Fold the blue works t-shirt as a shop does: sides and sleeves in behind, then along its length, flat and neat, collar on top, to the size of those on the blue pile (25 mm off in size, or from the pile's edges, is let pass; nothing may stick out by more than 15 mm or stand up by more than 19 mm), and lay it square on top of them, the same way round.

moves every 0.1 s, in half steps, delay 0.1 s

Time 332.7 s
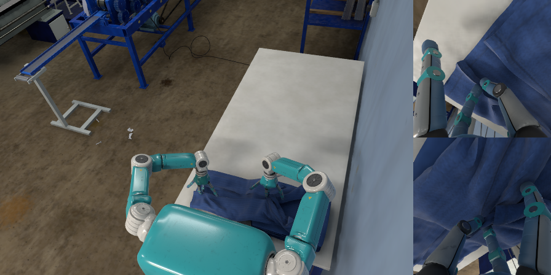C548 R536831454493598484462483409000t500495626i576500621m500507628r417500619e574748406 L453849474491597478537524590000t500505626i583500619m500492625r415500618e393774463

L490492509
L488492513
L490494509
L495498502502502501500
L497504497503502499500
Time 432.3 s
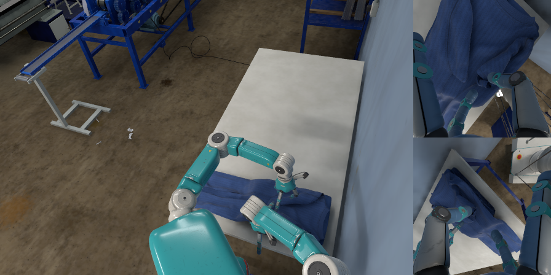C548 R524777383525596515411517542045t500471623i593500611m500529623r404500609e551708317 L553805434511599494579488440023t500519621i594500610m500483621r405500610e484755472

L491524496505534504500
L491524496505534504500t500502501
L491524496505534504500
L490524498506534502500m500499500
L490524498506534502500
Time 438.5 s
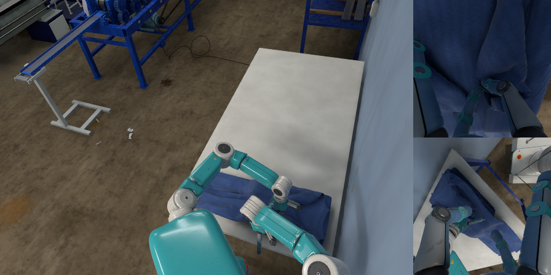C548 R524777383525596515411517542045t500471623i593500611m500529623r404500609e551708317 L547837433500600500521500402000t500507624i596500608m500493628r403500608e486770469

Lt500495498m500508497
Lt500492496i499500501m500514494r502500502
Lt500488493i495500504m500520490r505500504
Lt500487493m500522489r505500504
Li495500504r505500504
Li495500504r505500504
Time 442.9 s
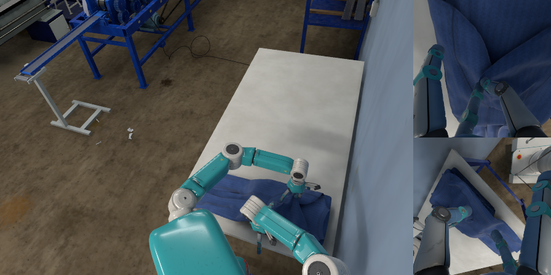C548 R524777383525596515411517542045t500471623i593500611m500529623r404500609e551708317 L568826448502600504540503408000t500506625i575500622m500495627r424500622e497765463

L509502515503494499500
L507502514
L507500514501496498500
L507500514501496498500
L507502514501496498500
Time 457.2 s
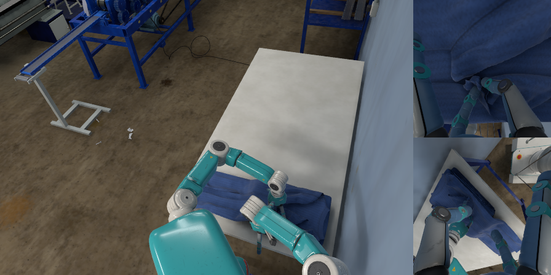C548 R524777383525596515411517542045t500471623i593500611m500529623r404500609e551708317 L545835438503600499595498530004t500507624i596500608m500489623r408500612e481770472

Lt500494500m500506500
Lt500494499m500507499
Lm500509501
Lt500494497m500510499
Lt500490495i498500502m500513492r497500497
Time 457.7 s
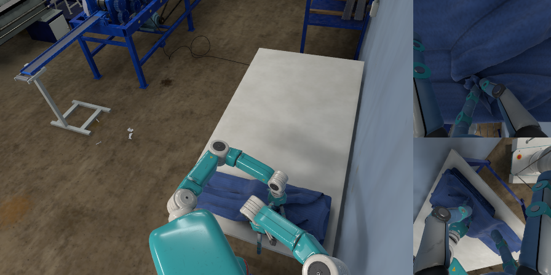C548 R524777383525596515411517542045t500471623i593500611m500529623r404500609e551708317 L545835438503600499595498530000t500503625i596500608m500491628r408500612e481770472

Lt500487493i495500504m500518487r500500499
Lt500486492i495500504m500519486r503500502
Li495500504r504500503
Li495500504r503500502
L498496499t500488493i495500504m500523486r501500501
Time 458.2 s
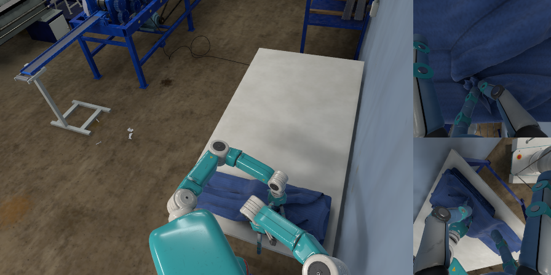C548 R524777383525596515411517542045t500471623i593500611m500529623r404500609e551708317 L545835438503600499595498530000t500500624i591500613m500489627r414500617e481770472

L494488500500502500500t500487492i494500504m500525485
L492480499i494500504m500525484r499500499
L489478500500504500500i494500504
L489478500i494500503
L489476500500502500500i495500503r503500502
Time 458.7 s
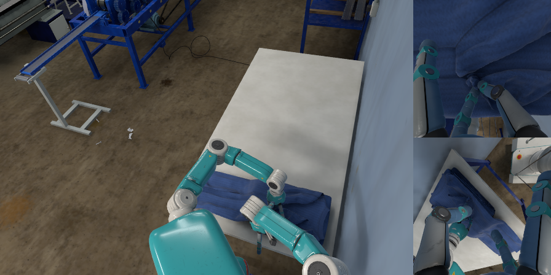C548 R524777383525596515411517542045t500471623i593500611m500529623r404500609e551708317 L544832438503600499596498528000t500500624i583500619m500489627r415500618e480768473

L489478500500504500500r504500502
L485488500502506501500i496500502
L480498501501506503500i498500501
L477502499501506503500r503500501
L476502501501506503500i499500500r504500502
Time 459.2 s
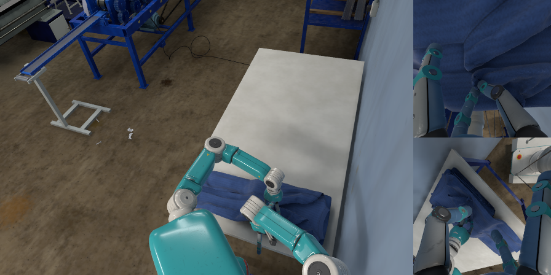C548 R524777383525596515411517542045t500471623i593500611m500529623r404500609e551708317 L540829438502600499597499524000t500500624i577500621m500489627r420500620e478766475

L476502501501506503500r504500502
L478502500501506503500
L481504499501506503500i499500500r502500501
L483506500501506503500
L485506500501506503500
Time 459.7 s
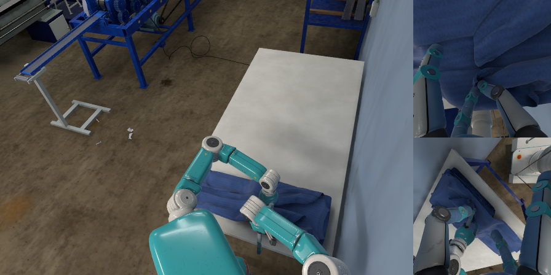C548 R524777383525596515411517542045t500471623i593500611m500529623r404500609e551708317 L534831438499600500598501518000t500500624i576500622m500489627r424500622e474766476

L485506500501506503500
L485506500501506503500
L487506501501506503500
L491502501
hold
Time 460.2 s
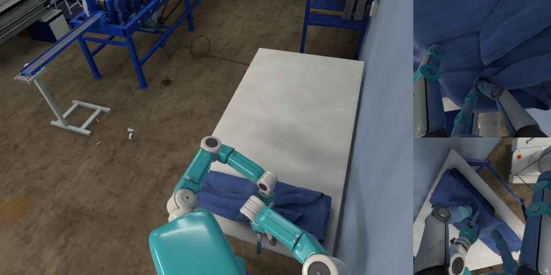C548 R524777383525596515411517542045t500471623i593500611m500529623r404500609e551708317 L531834438497600501599503513000t500500624i575500622m500489627r424500622e473767476

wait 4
Lt500490493i502500499m500522486r498500499
L496498498t500504498i510500495m500508493r490500495
Lt500521501i513500493m500492496r485500491
L494498500t500527502i516500490m500486497r486500491
Lt500521500i513500491m500483500r491500493
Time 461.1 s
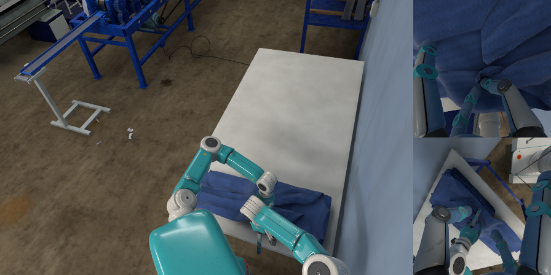C548 R524777383525596515411517542045t500471623i593500611m500529623r404500609e551708317 L530834438497600501599503513009t500512624i585500617m500489622r414500616e472767477

L496498498t500509499i509500493m500489501r492500493
L496498498
L494496498r496500497
L496486500t500499500
L496478500500502500500
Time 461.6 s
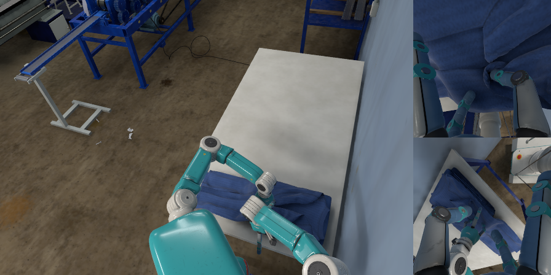C548 R524777383525596515411517542045t500471623i593500611m500529623r404500609e551708317 L529834438497600501599503513038t500526623i595500609m500475623r403500608e472767477

L496474500
L496472500502502501500
L498472499
L498474499500502500500
L496474500
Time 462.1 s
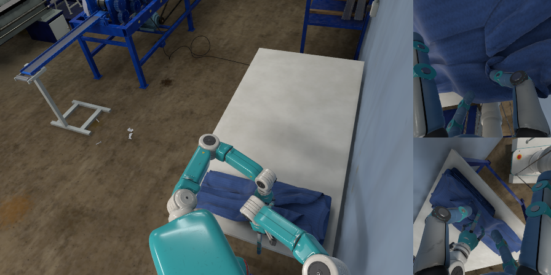C548 R524777383525596515411517542045t500471623i593500611m500529623r404500609e551708317 L529828438497600502599503511037t500525623i595500609m500475623r403500608e471764477

L499472502500504500500
L517466505499514497500
L536458508499524493500
L544454509499528491500
L545454512499528491500
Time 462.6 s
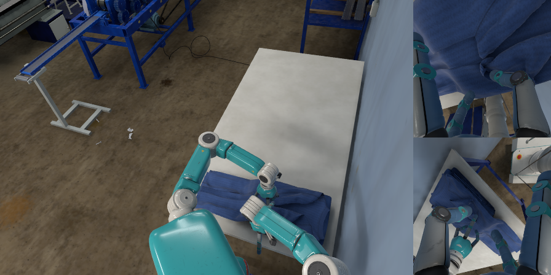C548 R524777383525596515411517542045t500471623i593500611m500529623r404500609e551708317 L534819440500600501600500498037t500525623i595500609m500475623r404500608e472760477

L545454512497528490500
L546452510497530490500
L544452509499530491500
L543454511499528491500
L545454512499528491500
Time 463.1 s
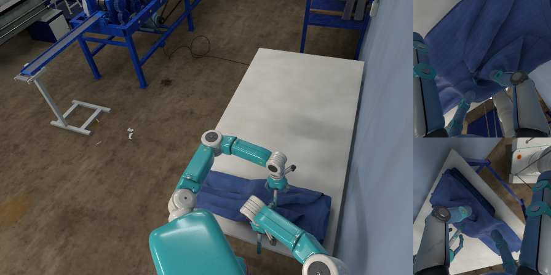C548 R524777383525596515411517542045t500471623i593500611m500529623r404500609e551708317 L547807443509600498595491470037t500525623i595500609m500475623r404500608e477756475

L546454510499528491500
L546452510497528490500
L541456510497528490500
L524472505500516494500
L506488500501506498500
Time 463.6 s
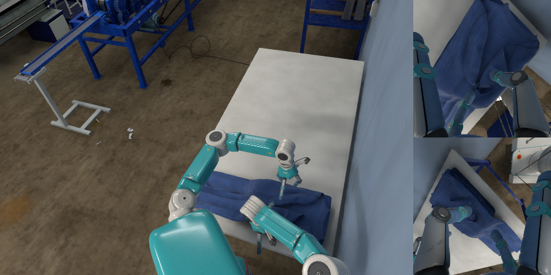C548 R524777383525596515411517542045t500471623i593500611m500529623r404500609e551708317 L559796446516599493583483447037t500525623i595500609m500475623r404500608e483753473

hold
hold
L516512498504512500500
L531528498508526501500
L539534494507532503500
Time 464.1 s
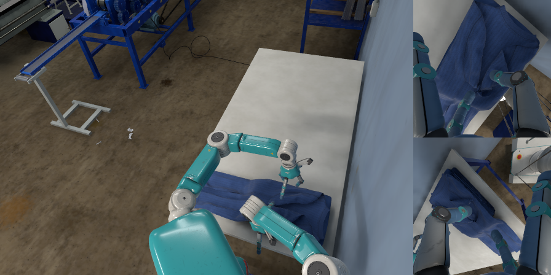C548 R524777383525596515411517542045t500471623i593500611m500529623r404500609e551708317 L562798446515599494579485441037t500525623i595500609m500475623r404500608e485753471

L541532495508532501500
L538530496508530501500
L538532496508530501500
L538532496508532501500
L538532496509532499500
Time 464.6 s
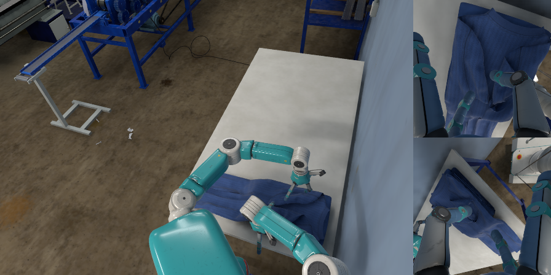C548 R524777383525596515411517542045t500471623i593500611m500529623r404500609e551708317 L573808445511599497558491419037t500525623i595500609m500475623r404500608e496758464

L539532494509530499500
L535530495508528501500
L521516496506518500500
hold
hold
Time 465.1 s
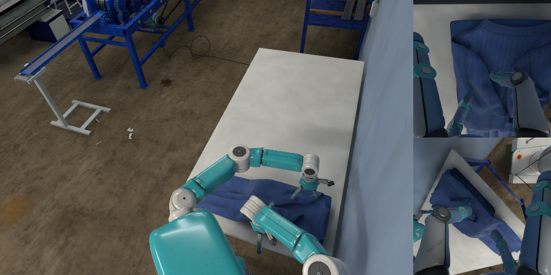C548 R525777383525596515411517542045t500471623i593500611m500529623r404500609e551708317 L581816444510599502538498407037t500525623i595500609m500475623r404500608e504761456

hold
Li501500499
Lt500493500i492500506m500501502r510500508
Lt500477500i469500518m500501505r535500520
Lt500462493i445500521m500506506r558500522
Lt500462488i440500514m500507505r564500514
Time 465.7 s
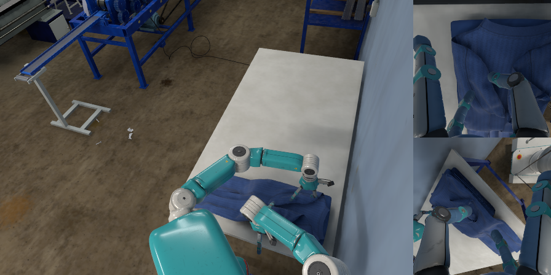C548 R524777383525596515411517542045t500471623i593500611m500529623r404500609e551708317 L581815444510599502538498408029t500517624i584500618m500474626r414500617e504761456

Lt500474488i461500505m500507502r546500505
Lt500487492i482500500
Lt500496497i491500499m500502500
Lt500498498i472500490m500530487r528500490
Lt500505500i443500446m500557439r558500444
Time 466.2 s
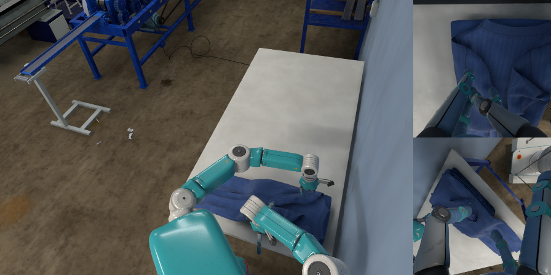C548 R524777383525596515411517542045t500471623i593500611m500529623r404500609e551708317 L581815444510599502538498408000t500482615i524500632m500477631r476500631e504761456

Lt500513500i460500402m500537396r539500399
Lt500516498i499500393m500513389r499500392
Lt500512498i500500395m500509390
Lt500508501r497500396
Lt500509505
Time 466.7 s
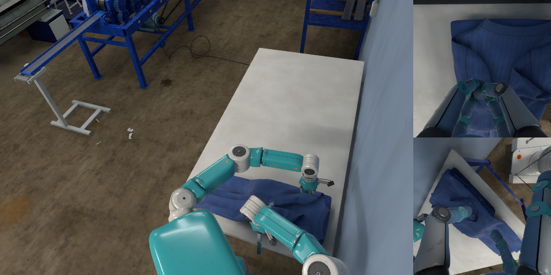C548 R524777383525596515411517542045t500471623i593500611m500529623r404500609e551708317 L581815444510599502538498408000t500494609i503500621m500493623r497500618e504761456

hold
L496498500500498500500t500507507
L481504505498488504500t500508511
L462510508498478506500t500509513
L453512509498474506500t500510515
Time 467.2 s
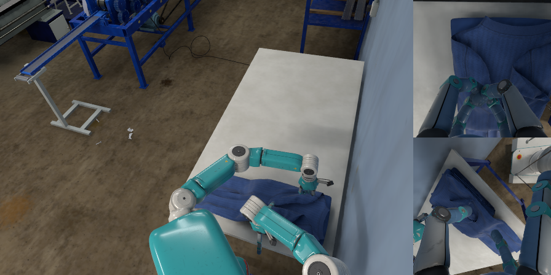C548 R525777383525596515411517542045t500471623i593500611m500529623r404500609e551708317 L579816445509600502542498409000t500493598i504500609m500494610r497500609e503762457

L453514509497472507500
L455514510497470507500t500510517
L455514510497470507500
L453512509497472507500
L456512508498474506500
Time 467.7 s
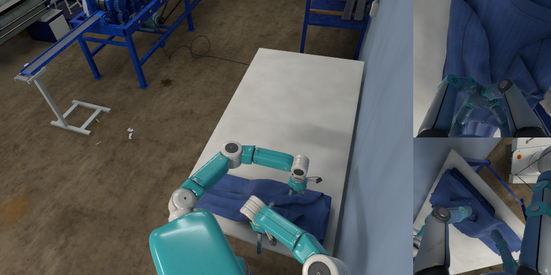C548 R524777383525596515411517542045t500471623i593500611m500529623r404500609e551708317 L567821447503600501565499424000t500493597i504500607m500493608r496500607e496764464

L474506505498484504500
Lt500510517
L498496499
hold
hold
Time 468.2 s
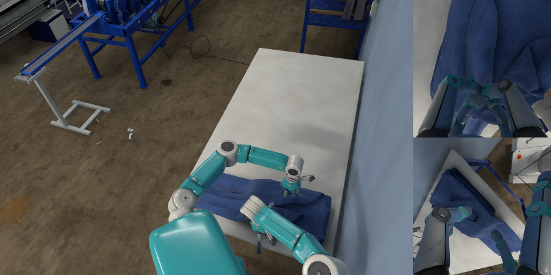C548 R525777383525596515411517542045t500471623i593500611m500529623r404500609e551708317 L561823448500600500574500432000t500494596i504500607m500493608r496500607e492765467

L500500500t500509517
L500506500t500509518
L498508499t500509517
L498508499
L498508499
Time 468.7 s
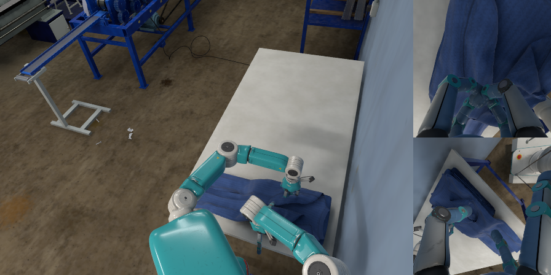C548 R524777383525596515411517542045t500471623i593500611m500529623r404500609e551708317 L561825449500600500574500432000t500494596i504500607m500493608r496500607e492765467

L498508499
L498506499
L498506499501500498500t500510518m500502410
L499508497
L498508499
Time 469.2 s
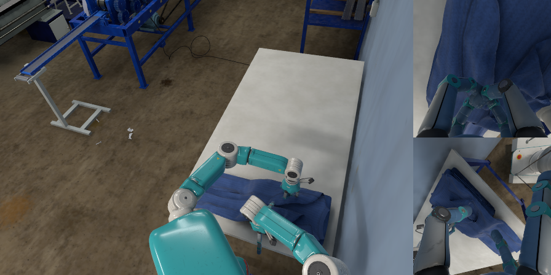C548 R524777383525596515411517542045t500471623i593500611m500529623r404500609e551708317 L561828449500600500574500432000t500493596i504500607m500493607r496500606e492767466

L498508499
L498508499
L498506499
L498506499t500511519
L499508497t500511518
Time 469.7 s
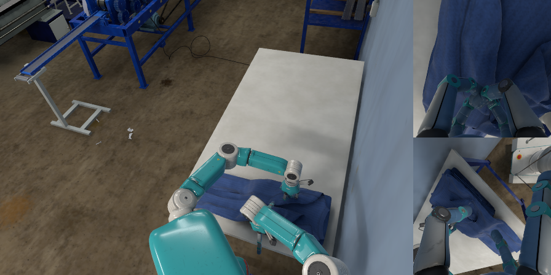C548 R524777383525596515411517542045t500471623i593500611m500529623r404500609e551708317 L561831449500600500574500432000t500493596i504500606m500493607r496500606e492768466

L499508497
L498506499t500510518
L497506501
L498508499
L500508500
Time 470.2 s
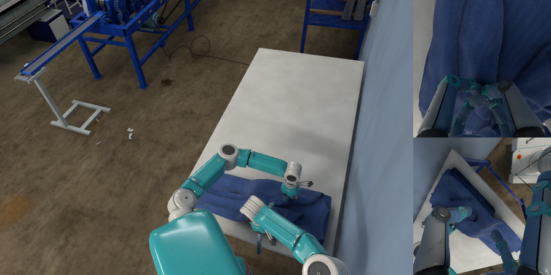C548 R524777383525596515411517542045t500471623i593500611m500529623r404500609e551708317 L561834449500600500573500432000t500494595i504500606m500493607r496500606e492770466

L500506500
L498506499
L498506499
L498506499
L498506499
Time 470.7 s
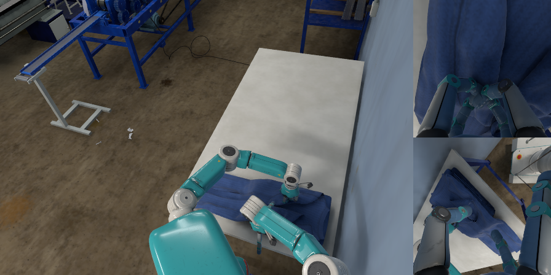C548 R524777383525596515411517542045t500471623i593500611m500529623r404500609e551708317 L561837449500600500574500432000t500493595i504500606m500493607r496500606e492771465

L498508499
L500508500
L499506497
L499506497
L498506499
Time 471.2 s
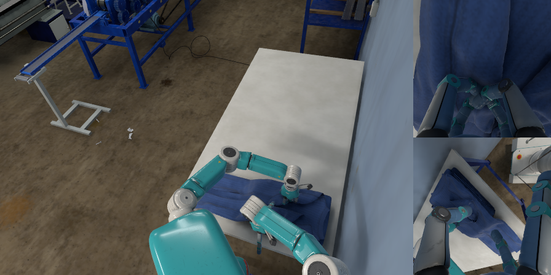C548 R524777383525596515411517542045t500471623i593500611m500529623r404500609e551708317 L561840448500600500573500432000t500493596i504500606m500493607r496500606e492773465

Lt500511519
Lm500496409
Lt500511519m500489408
Lt500510518m500485409
L500490500t500511518m500484411
L500472500
L498454499t500512519m500490410
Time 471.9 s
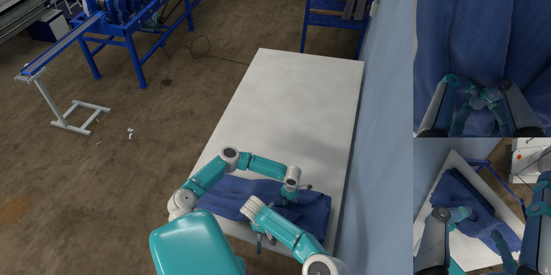C548 R524777383525596515411517542045t500471623i593500611m500529623r404500609e551708317 L561841449500600500573500432000t500491595i504500605m500493606r496500605e492773465

L498448499t500512519m500499411
L503450499m500501412
L513456501m500504413
L523464501
L528466501
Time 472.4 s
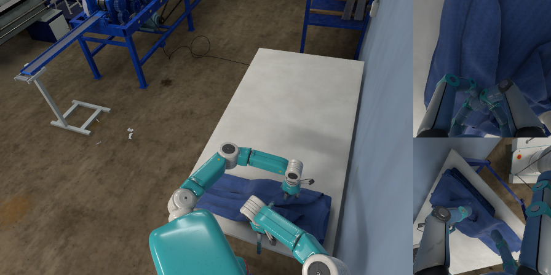C548 R524777383525596515411517542045t500471623i593500611m500529623r404500609e551708317 L563829449500600500574500432000t500491595i504500604m500493605r496500604e493768466

L529466499
L528466501
L525470502
L513482501
L503492499
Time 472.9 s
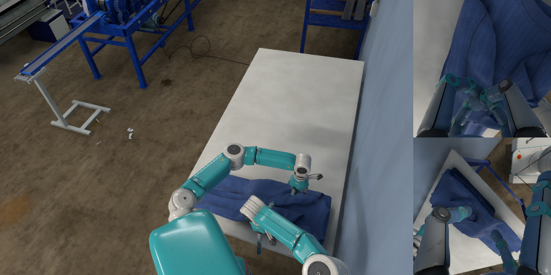C548 R524777383525596515411517542045t500471623i593500611m500529623r404500609e551708317 L570821449500600500574500432000t500490594i504500604m500493605r495500604e499764461

hold
hold
L474482496
L449468492
L437460491
L439462490
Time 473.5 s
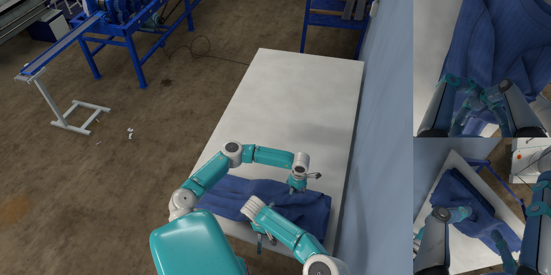C548 R525777383525596515411517542045t500471623i593500611m500529623r404500609e551708317 L566817448500600500573500432000t500490594i504500604m500493605r495500603e495762464

L442464489
L444466490
L465478495
L488490497
hold
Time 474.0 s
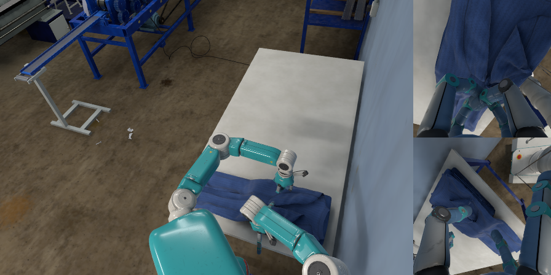C548 R524777383525596515411517542045t500471623i593500611m500529623r404500609e551708317 L552809446501600500574500432000t500490594i504500604m500493605r495500603e484757472

hold
Lt500512519i492500417r506500414
Lt500519524i483500430m500519425r516500427
L498496499t500538532i470500463m500534455r532500459
Lt500564533i489500505m500521497r516500501
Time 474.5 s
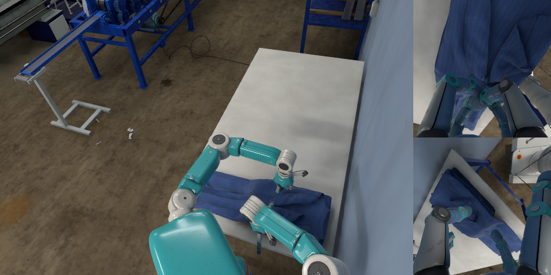C548 R524777383525596515411517542045t500471623i593500611m500529623r404500609e551708317 L552809446500600500574500432000t500491595i504500604m500492605r495500604e484757472

Lt500572530i536500523m500478521r471500523
Lt500575523i589500500m500434511r417500505
Lt500558506i582500493r413500490
Lt500522495
Lr475500485
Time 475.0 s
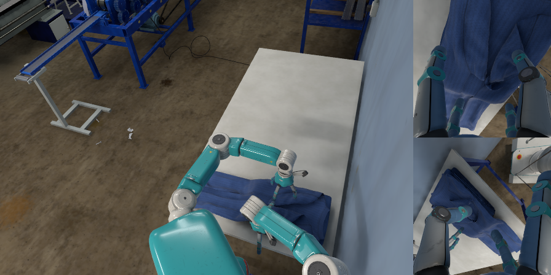C548 R524777383525596515411517542045t500471623i593500611m500529623r404500609e551708317 L552809446500600500574500432116t500568625i581500620m500438627r420500620e484757472

Li507500495r491500493
Re510512502 Li504500496r495500495
Re519526506 Li504500497
R500500500t500502500m500499500e521532506 L500496500t500497500i504500496m500502500r497500497
R517510511497500497500m500495499r501500500e514532514 L515494506499496497500t500488500m500511500
